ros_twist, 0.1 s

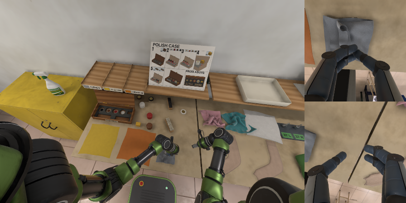R 421 -277 942, 26 0 -97, 48 -87 13, 37, tips 0 -28 145, 12 27 146, -12 27 147. L 344 -90 868, 0 0 -100, -2 -100 0, 0, tips 0 4 144, 12 -4 146, -12 -4 146. Base. Camera 105 10 1811, 59 9 -80, 14 -99 0

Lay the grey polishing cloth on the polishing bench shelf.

right_twist: {linear: {x: 0.000, y: 0.000, z: 0.000}, angular: {x: 0.00, y: 0.00, z: 0.00}}
right_gripper: {position: 0.037}
right_thumb: {thumb_x: 0.000, thumb_y: 0.000, thumb_z: 0.000}
right_index: {index_x: 0.000, index_y: 0.000, index_z: 0.000}
right_middle: {middle_x: 0.000, middle_y: 0.000, middle_z: 0.000}
left_twist: {linear: {x: -0.005, y: -0.047, z: -0.037}, angular: {x: 0.10, y: -0.07, z: 0.00}}
left_gripper: {position: 0.008}
left_thumb: {thumb_x: 0.000, thumb_y: 0.140, thumb_z: 0.020}
left_index: {index_x: 0.000, index_y: -0.130, index_z: 0.020}
left_middle: {middle_x: 0.000, middle_y: -0.140, middle_z: 0.020}
cmd_vel: {linear: {x: 0.000, y: 0.000}, angular: {z: 0.00}}
